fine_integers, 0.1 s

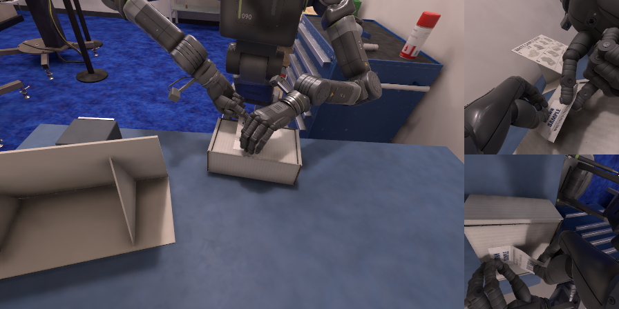R 459 51 117, 23 93 -29, -54 -12 -83, 0, tips 16 37 124, 17 50 125, 7 44 66, -10 41 59, -22 40 53. L 546 72 95, 39 -32 -86, -67 55 -50, 0, tips 15 -42 123, 21 -56 125, 4 -57 125, -13 -58 122, -28 -59 109. Base. Camera 1017 109 503, -72 -11 -69, -23 97 8
45895,5078,11698,-17315,6943,1923,0,1601,3677,12427,1736,4979,12512,655,4401,6621,-958,4134,5933,-2169,4029,5336,54581,7235,9549,-12081,25612,-6909,26,1528,-4153,12304,2075,-5649,12521,408,-5709,12536,-1283,-5769,12158,-2792,-5948,10949,0,0,0

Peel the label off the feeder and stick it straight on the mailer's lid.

45899,5071,11716,-17324,6942,1923,68,1599,3327,12326,1687,5787,12514,653,4403,6612,-964,4143,5927,-2133,4033,5373,54545,7265,8905,-12117,25674,-6819,1543,1327,-2607,12651,2074,-5662,12525,420,-5716,12516,-1284,-5763,12160,-2787,-6032,10953,0,4,0
